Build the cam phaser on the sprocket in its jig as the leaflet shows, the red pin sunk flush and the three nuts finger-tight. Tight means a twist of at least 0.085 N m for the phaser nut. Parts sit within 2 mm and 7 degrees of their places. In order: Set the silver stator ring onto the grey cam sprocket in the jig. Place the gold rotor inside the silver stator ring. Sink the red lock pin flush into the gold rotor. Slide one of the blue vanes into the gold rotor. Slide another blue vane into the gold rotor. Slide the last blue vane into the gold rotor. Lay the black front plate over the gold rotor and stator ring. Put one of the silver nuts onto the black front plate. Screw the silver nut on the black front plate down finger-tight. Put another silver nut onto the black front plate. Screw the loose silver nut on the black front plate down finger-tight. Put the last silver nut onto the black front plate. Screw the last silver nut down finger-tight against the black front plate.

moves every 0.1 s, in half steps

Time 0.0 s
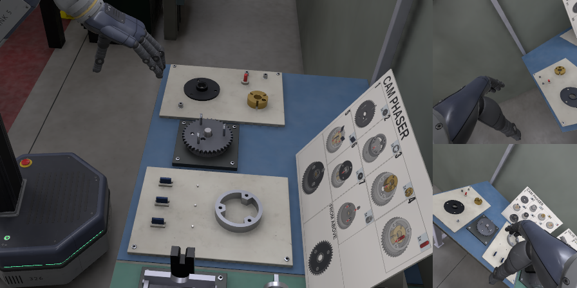C543 R465638448500600500599500511096t515488623i521606624m504606625r487607622l472604602e385639428 L494619564500600500401500489096t515512623i521394624m504394625r487393622l472396602e415622550

R497498503 L497498503
R497494503 L497494503
R497482503e502484501 L496482502e500484500
R499466502e500468500 L496468502e500468500
R496454502e503458500 L496456502e502458501
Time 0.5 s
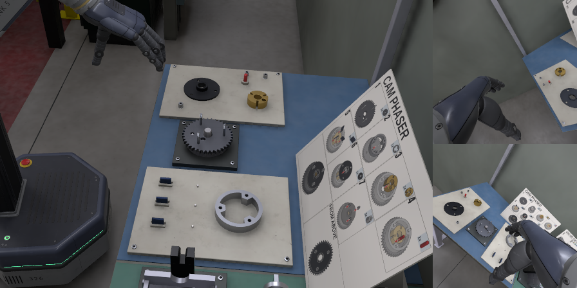C543 R465633448500600500599500511096t515488623i521606624m504606625r487607622l472604602e385635428 L494614564500600500401500489096t515512623i521394624m504394625r487393622l472396602e415618550

R496448502e504454498 L497450503e503452503
R497450503e504454498 L497450503e503452503
R497460503e502464501 L497460503e502462501
R499460502e502462501 L497460503e502462501
R499458502e500460500 L497458503e500458500
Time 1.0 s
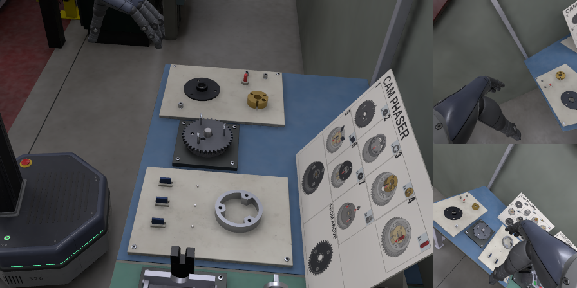C543 R465620448500600500599500511096t515488623i521606624m504606625r487607622l472604602e386623428 L494602564500600500401500489096t515512623i521394624m504394625r487393622l472396602e415606550

R497460503e500460500 L496460502e500460500
R496460502e500462500 L496460502e500462500
R496466502e499468502 L497468503e500466500
R497482503e497480503 L499482502e498480499
hold
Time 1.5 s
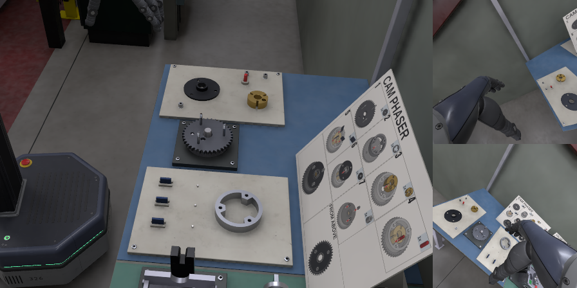C543 R465612448500600500599500511096t515488623i521606624m504606625r487607622l472604602e385613428 L494594564500600500401500489096t515512623i521394624m504394625r487393622l472396602e415596550

hold
hold
hold
hold
B501498500
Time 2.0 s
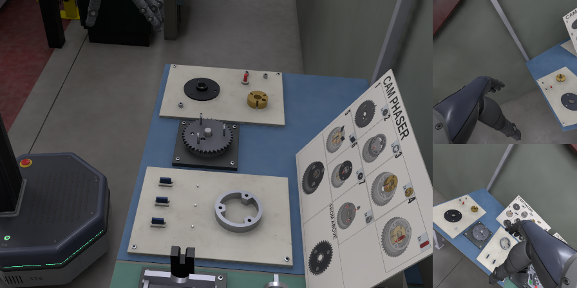C543 R465613448500600500599500511096t515488623i521606624m504606625r487607622l472604602e385613428 L494594564500600500401500489096t515512623i521394624m504394625r487393622l472396602e415596550

R496496502 B503493498
B506485496
B510478494
B513471493
B515465492
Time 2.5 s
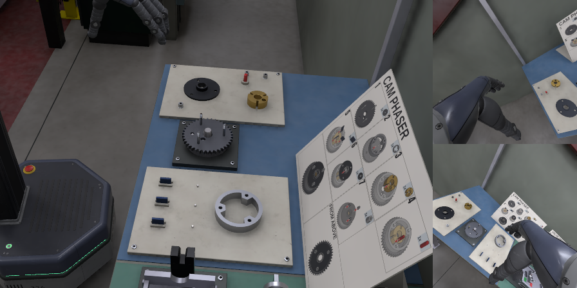C543 R469612435500600500600500509096t515488623i521606624m504606625r487607622l472604602e388613419 L501594550500600500400500491096t515512623i521394624m504394625r487393622l472396602e420596540

B517459490
B519454489
B521450488
B522448487
B523446486
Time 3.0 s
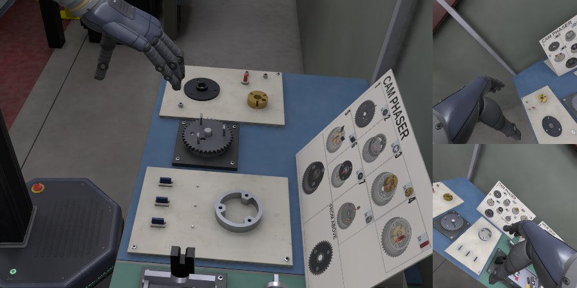C543 R477612404500600500600500504096t515488623i521606624m504606625r487607622l472604602e395613392 L514594517500600500400500496096t515512623i521394624m504394625r487393622l472396602e433596512

B523444486
B524443487
B524444487
B523446487
B521449487
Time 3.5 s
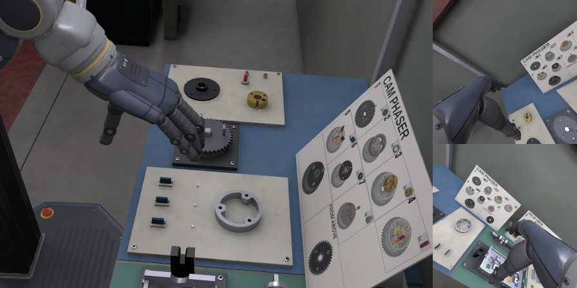C543 R486613367500600500600500499096t515488623i521606624m504606625r487607622l472604602e403613360 L529594478500600500400500501096t515512623i521394624m504394625r487393622l472396602e447596478

B520453488
B518457489
B516462491
B514468492
B511474494
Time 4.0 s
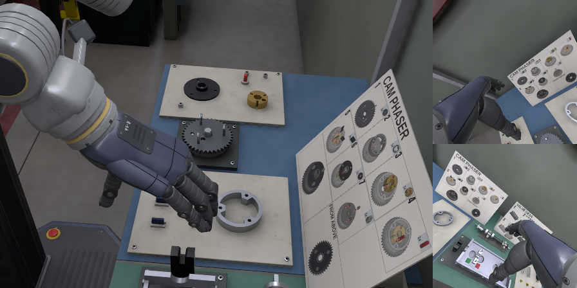C543 R490613342500600500600500495096t515488623i521606624m504606625r487607622l472604602e407613336 L537594451500600500400500505096t515512623i521394624m504394625r487393622l472396602e456596452

L496498507 B508481495
B505488497
hold
hold
hold
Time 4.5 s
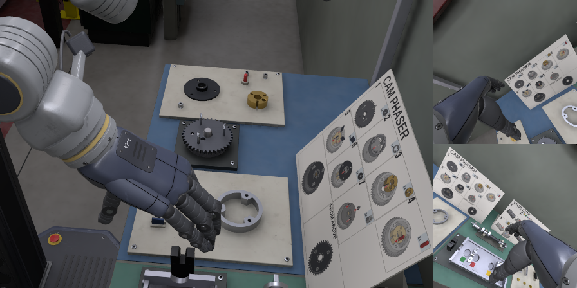C543 R490612337500600500600500494096t515488623i521606624m504606625r487607622l472604602e408613330 L538594447500600500400500505096t515512623i521394624m504394625r487393622l472396602e458596446

hold
hold
hold
hold
hold
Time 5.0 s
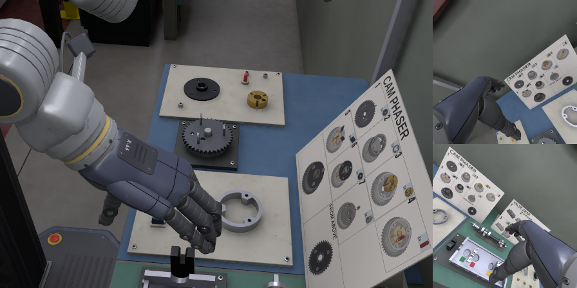C543 R491613337500600500600500494096t515488623i521606624m504606625r487607622l472604602e408613330 L538594446500600500400500505096t515512623i521394624m504394625r487393622l472396602e458596446

hold
hold
Rr500499500
Ri501500500m501500500r500480501l501492504
Ri502500500m502500500r501448487l503463506
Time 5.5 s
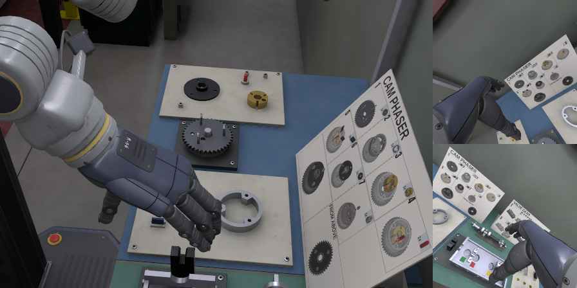C543 R490612337500600500600500494096t515488623i522605624m504606625r487594623l472600605e408613330 L538594446500600500400500505096t515512623i521394624m504394625r487393622l472396602e458596446

Rr502437457l507439486
R497498503i502500500r502457447l506446460
Rr502485460l505472455
Rr501499486l501496473
Rr500500498l500500491
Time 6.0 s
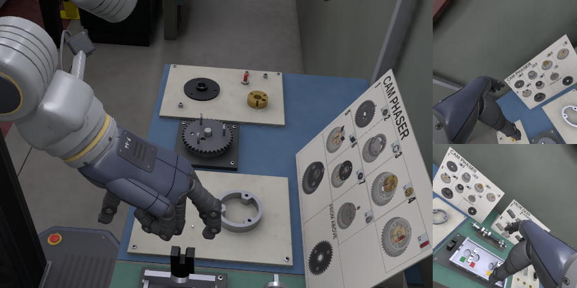C543 R490612337500600500600500494096t515488623i524605624m506606625r490540569l479539564e408613330 L538594446500600500400500505096t515512623i521394624m504394625r487393622l472396602e458596446

Rr500500498
Rl500500498 Li499500500m500507500r500502500
Li497500500m500533494r500520501l501508504
Rr500500498l500500498 Li495500500m501556473r501552487l503537506
Rl500500498 Li495500500m502551457r502563458l507561486
Lm502528460r502543447l506555457
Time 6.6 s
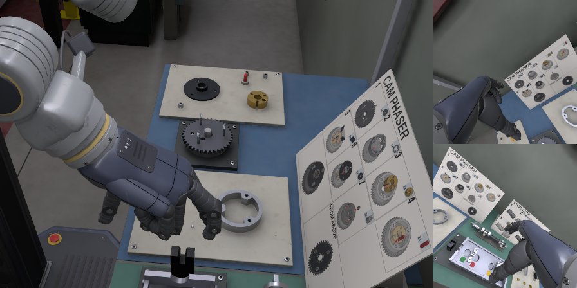C543 R490612337500600500600500494096t515488623i524605624m506606625r490540566l479539561e408613330 L538594446500600500400500505076t515512623i516395624m505448600r488445608l474434608e458596446

Lm501508478r502515460l504527453
Lm500503492r501501486l501504471
Lm500501495r500500498l500499493
Lm500500496r500500497l501499497
Lr500500498
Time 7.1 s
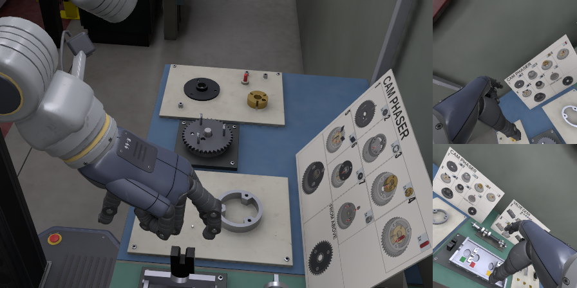C543 R490612337500600500600500494096t515488623i524605624m506606625r490540566l478539560e408613330 L538594446500600500400500505072t515512623i515395624m506457575r490460569l479461561e458596446

Lr500500498
Lr500500499
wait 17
L499500502
L501504498498500499500
L507512495497498497500e508518507
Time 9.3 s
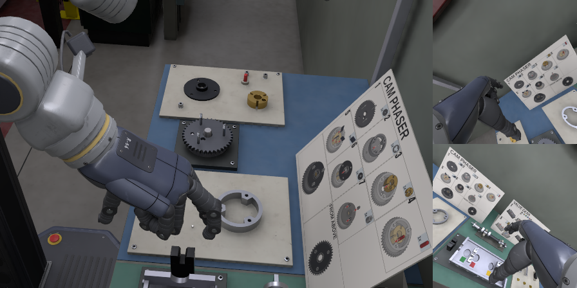C543 R490612337500600500600500494096t515488623i524605624m506606625r490540566l478539560e408613330 L539595446500600499400500505072t515512623i515395624m506456575r490460567l479461559e458597446

L512518492498496496500e515530513
L516526488498496496500e515536516
L519536485495498496500e515542519
L520546480493498496500e514552523
L523556480493496496500e519556530
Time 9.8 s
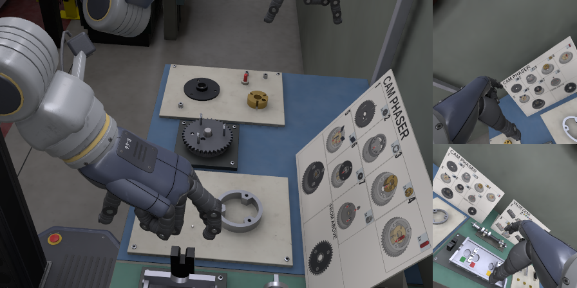C543 R490612337500600500600500494096t515488623i524605624m506606625r490540566l478539560e408613330 L545605440504600496400504502072t515512623i515395624m506456575r490460567l479461559e462608450

L523568480490496496500e520566538
L523582483487496499500e520572550
L525592490485496502500e521572561
L527598502482496503500e522570569
L528598519478494504500e521568582
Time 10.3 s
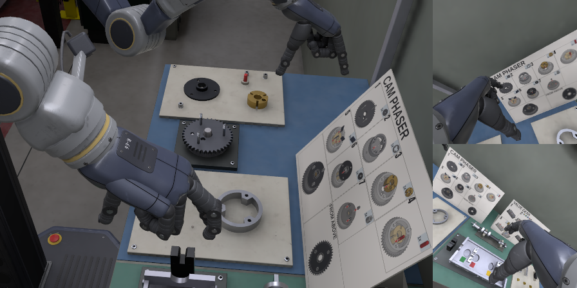C543 R491612337500600500600500494096t515488623i524605624m506606625r490540566l478539560e408613330 L552630437504599483400503497072t515512623i515395624m506456575r490460567l479461559e467627465

L526592537475492507500e520562592
L526586552472490507500e515558598
L522580559469490508500e507552602
L516576564465488509500e497546601
L504572565464486511500e487542597
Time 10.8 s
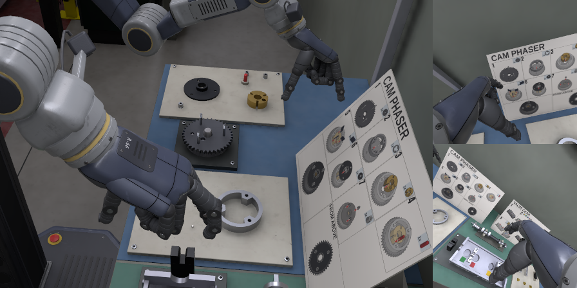C543 R491612337500600500600500494096t515488623i524605624m506606625r490540566l478539560e408613330 L558653451499590456401492487072t515512623i515395624m506456575r490460567l479461559e469643492

L493568566464486514500e479540593
L486558565467488514500e475532587
L483544562474490509500e471524581
L480528562486496504500e474516575
L477514565500502497500e479508569
